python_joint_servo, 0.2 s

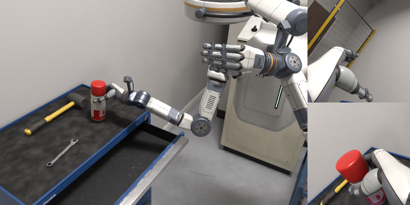R joints 20 1 63 106 130 39 -76, 298 -647 1085, 61 -75 -27, -76 -65 8, 61, tips 14 11 125, 21 93 128, 3 82 126, -13 86 122, -28 97 106. L joints 72 13 -41 129 18 -69 116, 394 -107 1450, 24 -97 -1, -89 -22 -40, 96, tips 15 12 123, 21 -106 124, 4 -106 125, -13 -107 122, -28 -104 102. Torso joints 674. Camera 1045 152 1727, -70 -47 -54, -55 83 0
right.servo_j([0.357, 0.010, 1.093, 1.844, 2.269, 0.677, -1.321])
right.gripper.move(0.061)
right.move_thumb(0.014, 0.011, 0.125)
right.move_index(0.021, 0.093, 0.128)
right.move_middle(0.003, 0.082, 0.126)
right.move_ring(-0.013, 0.086, 0.122)
right.move_little(-0.028, 0.097, 0.106)
left.servo_j([1.255, 0.218, -0.712, 2.250, 0.308, -1.202, 2.031])
left.gripper.move(0.096)
left.move_thumb(0.015, 0.012, 0.123)
left.move_index(0.021, -0.106, 0.124)
left.move_middle(0.004, -0.106, 0.125)
left.move_ring(-0.013, -0.107, 0.122)
left.move_little(-0.028, -0.104, 0.102)
torso.move(0.674)

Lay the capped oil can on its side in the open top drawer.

right.servo_j([0.306, 0.027, 1.017, 1.973, 2.395, 0.832, -1.556])
right.gripper.move(0.045)
right.move_thumb(0.018, 0.048, 0.116)
right.move_index(0.020, 0.077, 0.129)
right.move_middle(0.004, 0.064, 0.121)
right.move_ring(-0.013, 0.082, 0.122)
left.servo_j([1.256, 0.218, -0.712, 2.251, 0.308, -1.203, 2.032])
